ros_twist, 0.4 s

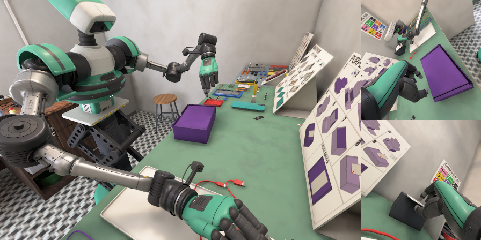R 755 -421 78, 83 -29 -47, 44 -16 88, 5, tips 15 32 124, 16 61 125, 6 44 74, -10 40 66, -22 39 60. L 548 95 151, 14 2 -99, -11 99 0, 18, tips 15 -24 124, 16 -69 126, 6 -43 74, -10 -40 66, -22 -39 60. Base. Camera 696 -570 395, -35 80 -49, 93 36 -8

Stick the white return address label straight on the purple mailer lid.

right_twist: {linear: {x: 0.000, y: 0.000, z: 0.000}, angular: {x: 0.00, y: 0.00, z: 0.00}}
right_gripper: {position: 0.000}
right_thumb: {thumb_x: -0.001, thumb_y: 0.012, thumb_z: 0.000}
right_index: {index_x: 0.003, index_y: -0.016, index_z: 0.000}
right_middle: {middle_x: 0.000, middle_y: 0.000, middle_z: 0.000}
right_ring: {ring_x: 0.000, ring_y: 0.000, ring_z: 0.000}
right_little: {little_x: 0.000, little_y: 0.000, little_z: 0.000}
left_twist: {linear: {x: 0.000, y: 0.000, z: 0.000}, angular: {x: 0.00, y: 0.00, z: 0.00}}
left_gripper: {position: 0.018}
left_thumb: {thumb_x: 0.000, thumb_y: 0.000, thumb_z: 0.000}
left_index: {index_x: 0.000, index_y: 0.000, index_z: 0.000}
left_middle: {middle_x: 0.000, middle_y: 0.000, middle_z: 0.000}
left_ring: {ring_x: 0.000, ring_y: 0.000, ring_z: 0.000}
left_little: {little_x: 0.000, little_y: 0.000, little_z: 0.000}
cmd_vel: {linear: {x: 0.000, y: 0.000}, angular: {z: 0.000}}
